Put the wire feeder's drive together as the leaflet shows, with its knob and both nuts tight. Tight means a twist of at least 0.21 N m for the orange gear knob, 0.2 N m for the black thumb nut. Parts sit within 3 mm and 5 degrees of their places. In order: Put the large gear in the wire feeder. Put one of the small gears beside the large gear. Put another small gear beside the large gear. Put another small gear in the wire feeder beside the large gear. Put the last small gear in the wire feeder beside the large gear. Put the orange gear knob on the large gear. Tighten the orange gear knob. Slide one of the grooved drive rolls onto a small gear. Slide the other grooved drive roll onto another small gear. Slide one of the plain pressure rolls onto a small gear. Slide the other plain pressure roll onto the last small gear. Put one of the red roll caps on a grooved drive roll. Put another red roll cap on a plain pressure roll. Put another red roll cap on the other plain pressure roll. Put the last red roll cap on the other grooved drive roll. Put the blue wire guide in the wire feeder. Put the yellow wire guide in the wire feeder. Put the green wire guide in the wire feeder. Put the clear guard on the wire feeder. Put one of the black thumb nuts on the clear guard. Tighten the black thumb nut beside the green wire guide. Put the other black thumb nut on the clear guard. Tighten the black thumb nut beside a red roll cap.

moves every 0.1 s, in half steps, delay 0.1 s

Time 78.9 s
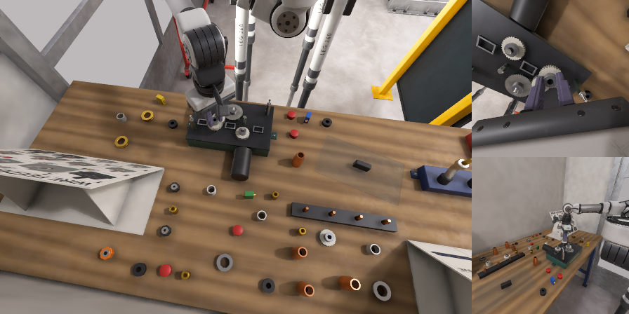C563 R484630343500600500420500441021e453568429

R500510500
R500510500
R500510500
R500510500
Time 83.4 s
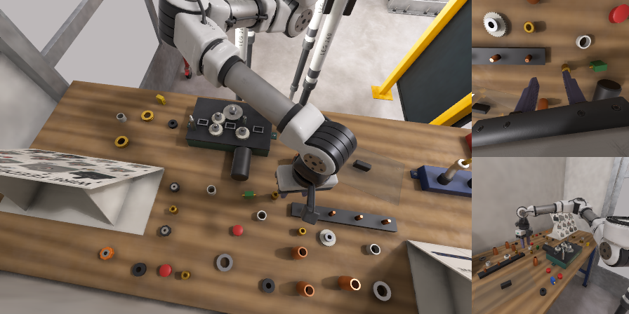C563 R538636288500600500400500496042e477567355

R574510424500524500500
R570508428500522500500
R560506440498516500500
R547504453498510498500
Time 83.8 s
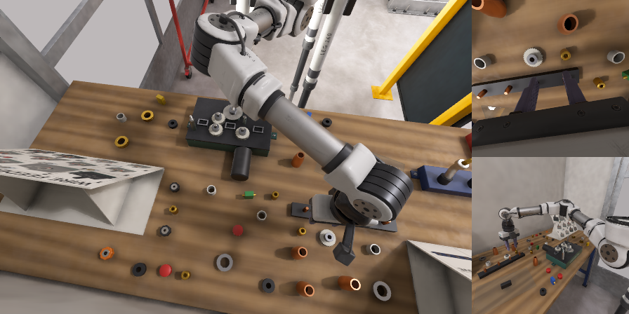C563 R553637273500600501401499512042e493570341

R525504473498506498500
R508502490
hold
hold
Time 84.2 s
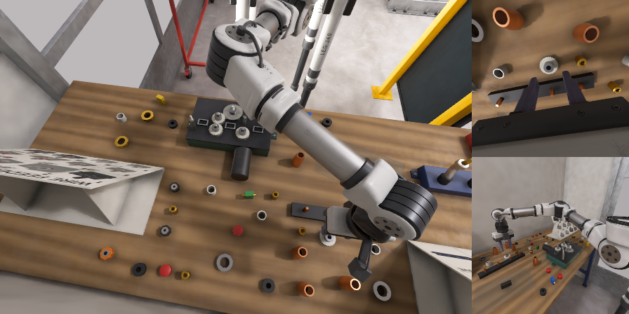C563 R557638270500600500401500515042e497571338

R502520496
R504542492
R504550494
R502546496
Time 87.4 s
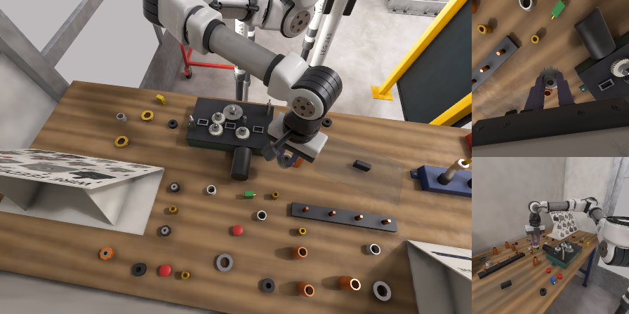C563 R527626316500600499420501560021e459565382

R443488590502524500500
R443490590502524500500
R442492588502524500500
R444496584502522500500
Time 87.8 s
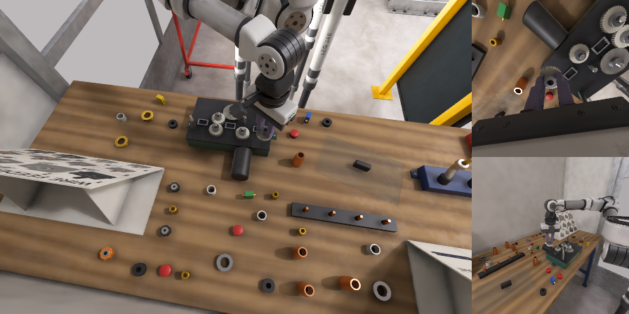C563 R516624333500600499430501571021e454564401

R450504575502520500500
R465522551
R483534527500504500500
R494526508
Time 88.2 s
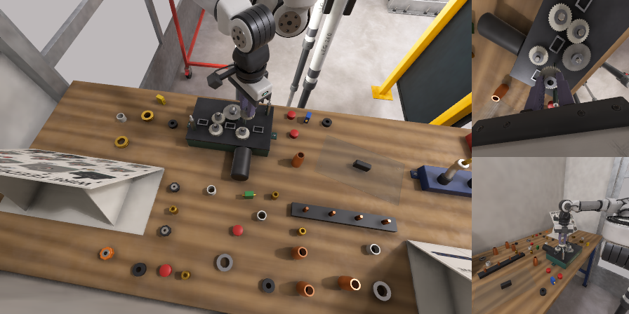C563 R506626349501600500440500580021e452567424

R498508502
hold
hold
hold
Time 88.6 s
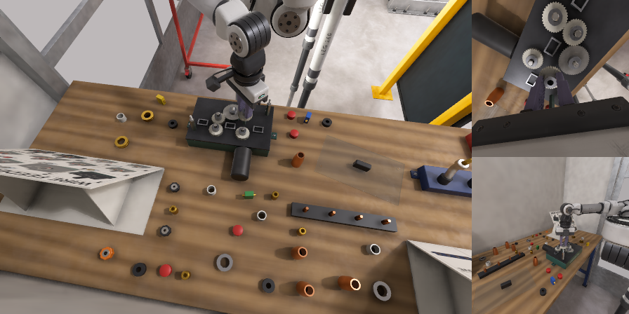C563 R505629350500600499441501580021e452568424

R500504498
R498508498
R498512498e498512494
R500512500
R500510500
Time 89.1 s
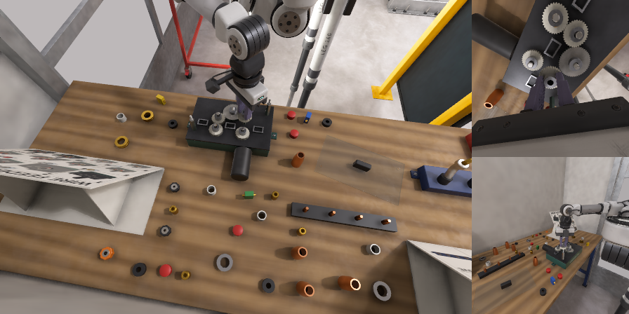C563 R505631350500600500441501580021e452570424

R500510500
R500510500
R500512500
R500510500
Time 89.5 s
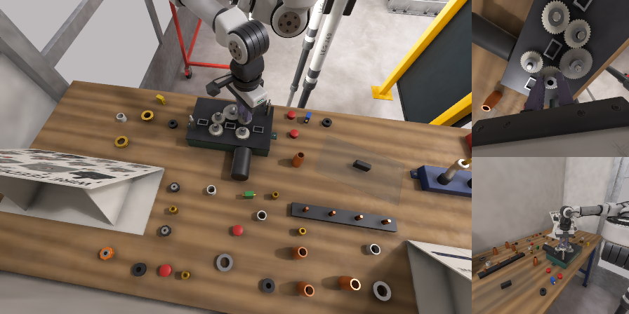C563 R505633350500600500441501580021e451570424

R500510500
R500510500
R500512500
R500512500
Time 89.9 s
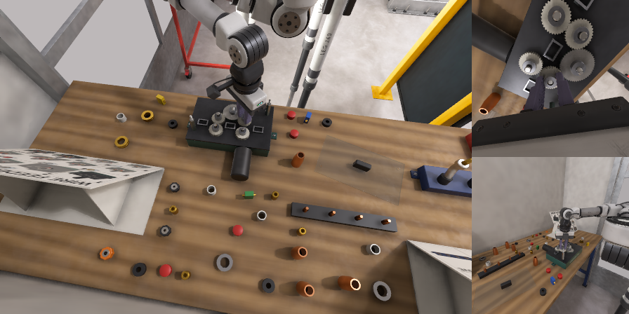C563 R505635350500600500441501580021e451571423

R500510500
R500510500
R500510500
R500506500
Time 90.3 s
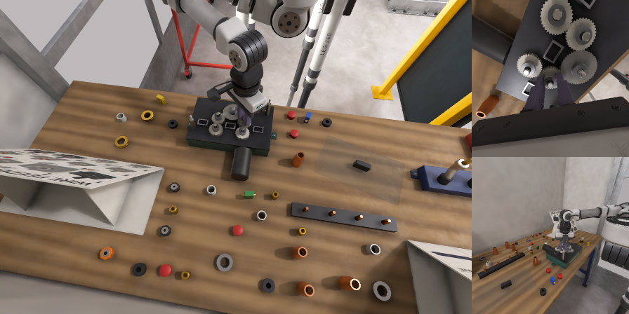C563 R505638350500600500441501580021e451572423

hold
hold
R500500500
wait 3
R500500500500500500510
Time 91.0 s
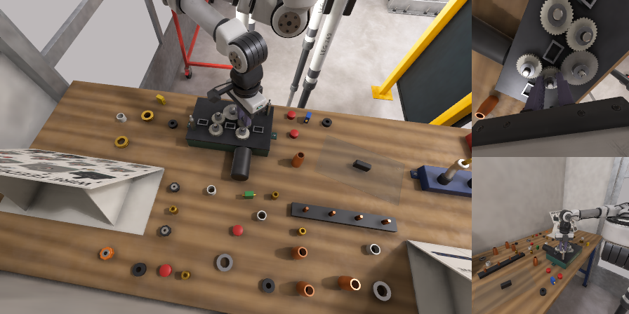C563 R505638350500600499440501580020e451572423

R500500500500500500509
hold
hold
hold
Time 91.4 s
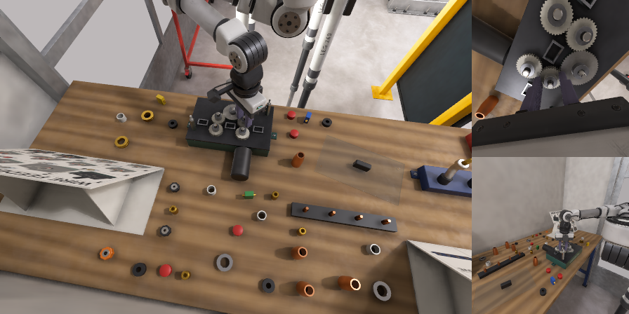C563 R505638350500600500440501580030e451572423

hold
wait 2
R500474500
R498448492500502502519
R487444462496506508500
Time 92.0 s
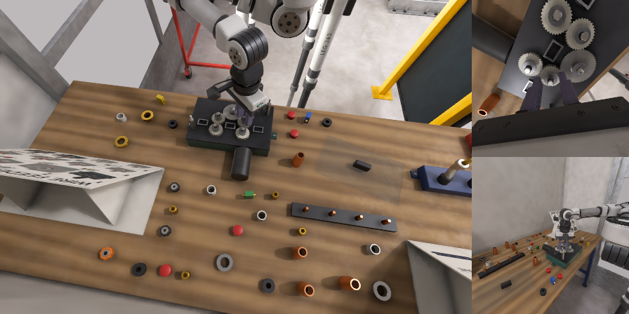C563 R505632349500600499441500581029e451569423

R478454427490512514500
R469474401489516518500e502492422
R463492387487518520500e501510406
R461502381487520520500e511498406
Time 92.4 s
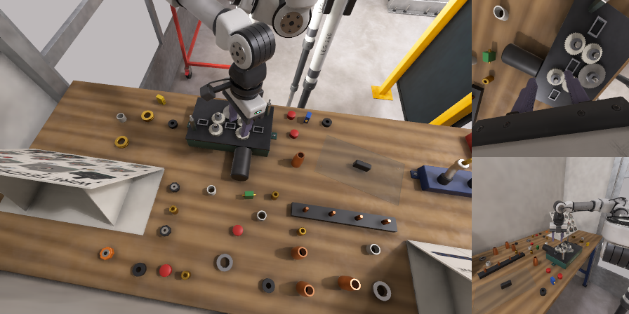C563 R498626330487599493450500587048e453566408

R463504381487520522500e521484407
R463502383487518524500e519512403
R459502383489518524500e521522403
R453508385491520522500e529512409
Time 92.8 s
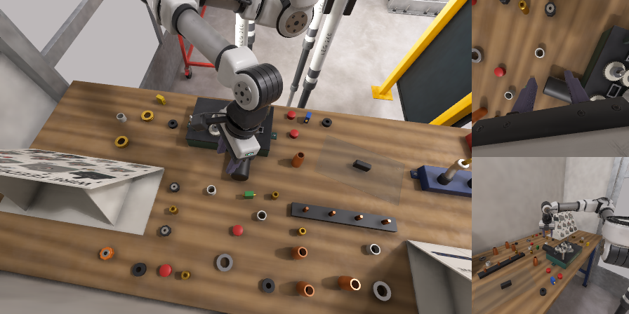C563 R491627307471595488461500592048e456566392

R447508389491520524500e536504417
R437510398491518524500e536506427
R423516406491518524500
R412520414493518526500
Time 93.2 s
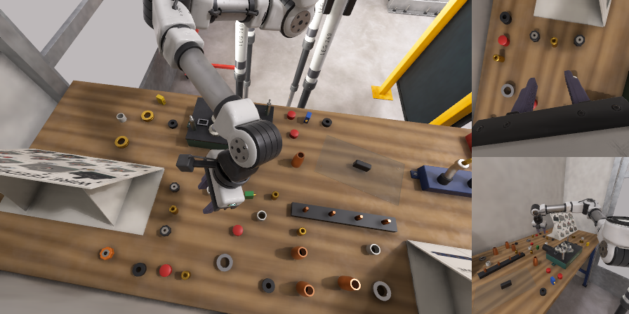C563 R476629282451587489477500597048e464568370

R408520421493518526500
R404520425495518524500
R398522433495516522500
R394524445496510516500
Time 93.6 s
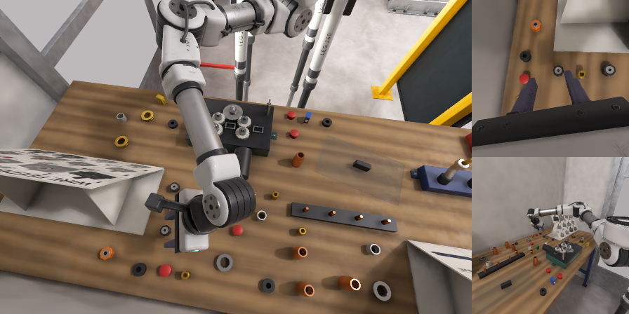C563 R455633266436577494490500600048e472574357

R393522459
R399518475
R410514487
R428512492
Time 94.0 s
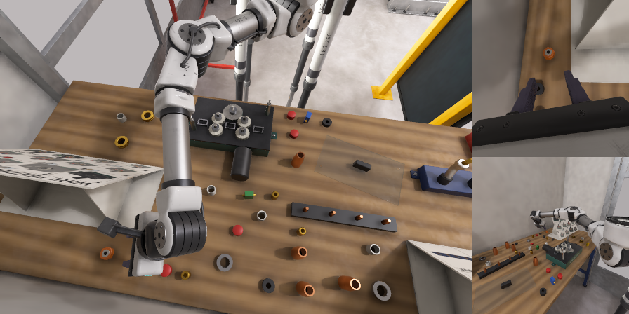C563 R434637260434575495492500600048e474581353

R448510495
R472508499
hold
R498500500
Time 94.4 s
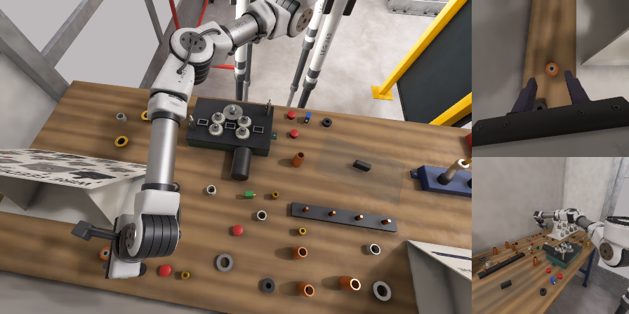C563 R427638259433574494491500600048e474583353

hold
R498502500
R488514500
R476528499
R470536499
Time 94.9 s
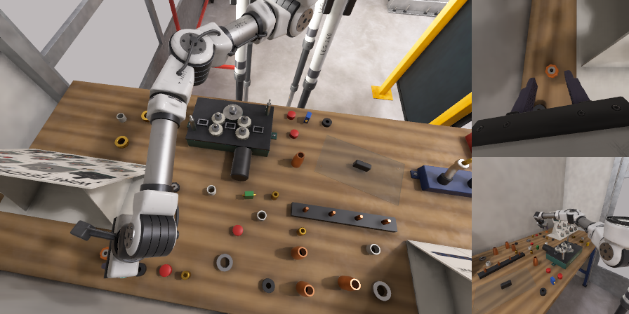C563 R425641259433574494491500600048e474585352

R470536499
R474532499
R478530499
R484524498
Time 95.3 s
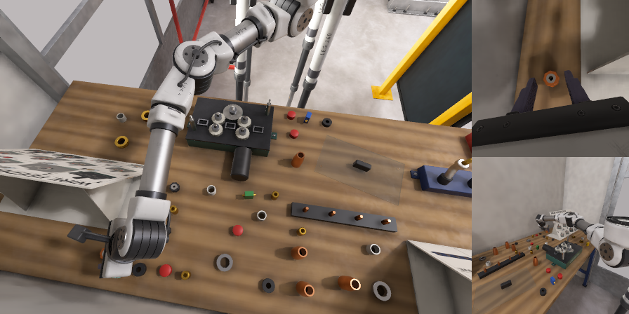C563 R419648259433574494491500600048e475590350

R488518500
R494508498
hold
hold
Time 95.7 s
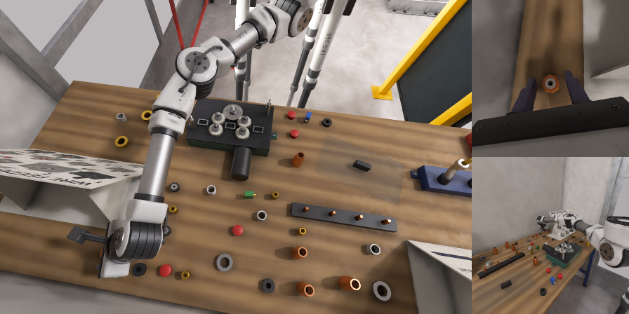C563 R417650259433574494491500600048e475592350

R500500500500500500469
hold
hold
hold
hold
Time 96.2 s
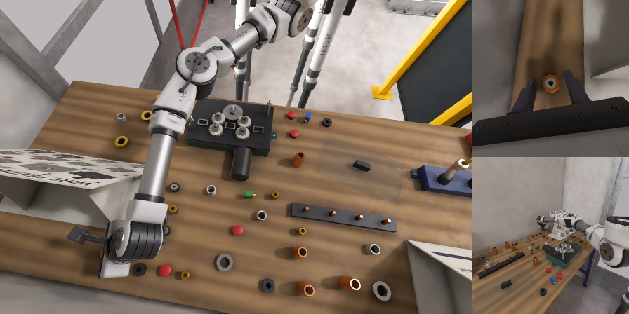C563 R417650259433574494491500600037e475592350

hold
hold
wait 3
R508482502
R520462503
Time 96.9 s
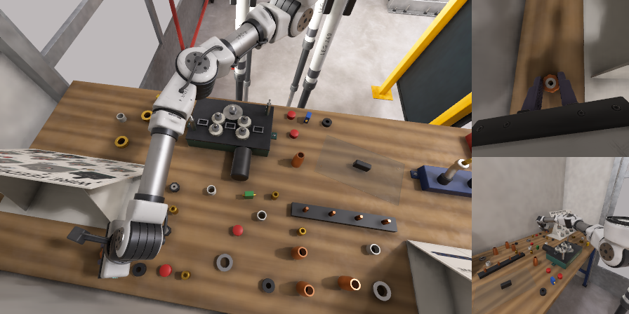C563 R417650259433574494491500600026e475592350

R546448505
R574448508
R594454509
R604462511
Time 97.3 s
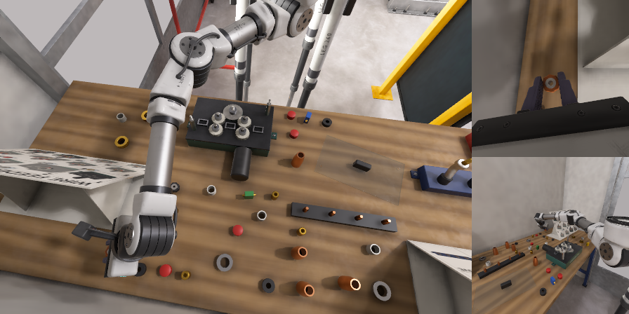C563 R430640260433574494491500600026e473582354

R609466517502492496500
R607470525502480492500
R599472541504464488500
R590474555506446484500
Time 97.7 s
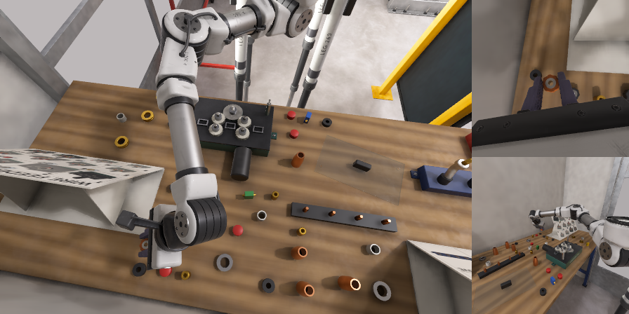C563 R452633264437576487480500598026e469573362

R574480562509430480500
R562486562513422478500
R556490560515418482500
R554488562516414486500
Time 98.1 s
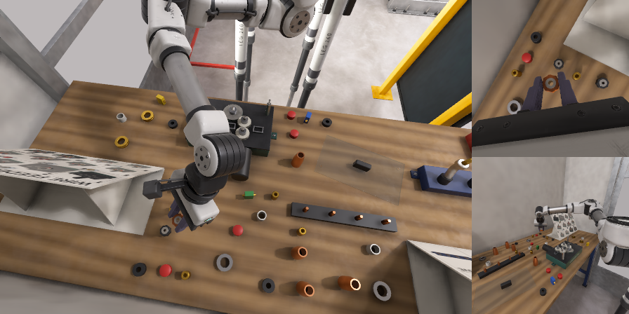C563 R466629276457585468440500580026e460568379

R552488565516414490500
R552488567514416492500
R550488567510416496500
R546488569508416498500
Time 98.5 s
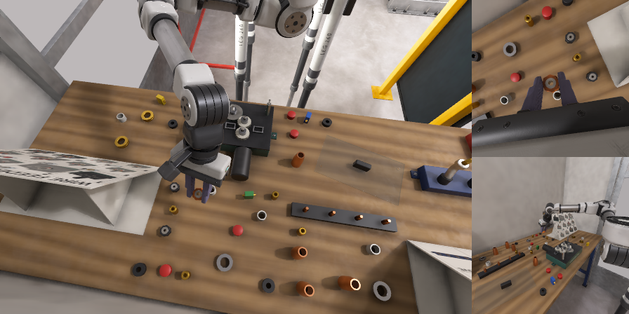C563 R478626289487591461405499530026e453570397

R540490573504416500500
R534492577498414500500
R528492579494414496500
R524494581492416494500
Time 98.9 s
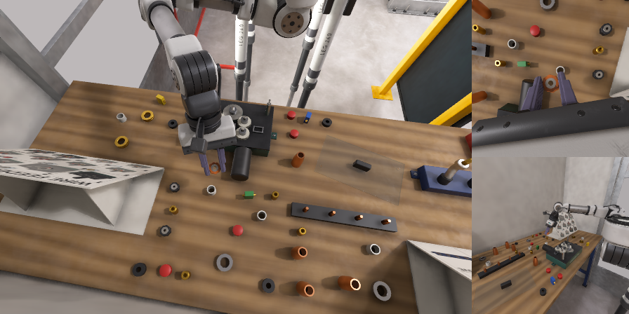C563 R488624307515592464408499461026e448582415

R520496581490416490500
R518496584490416488500
R518496586489416482500
R519496588491414478500
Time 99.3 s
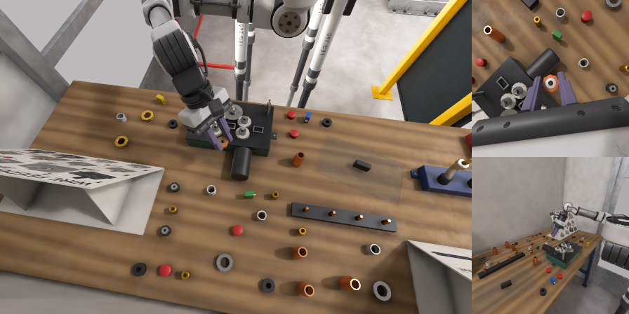C563 R493623325541587474448500415026e448598426

R517496590493414476500
R515496592497414474500
R511498594501416480500e500494498
R509502590504422488500e496434508
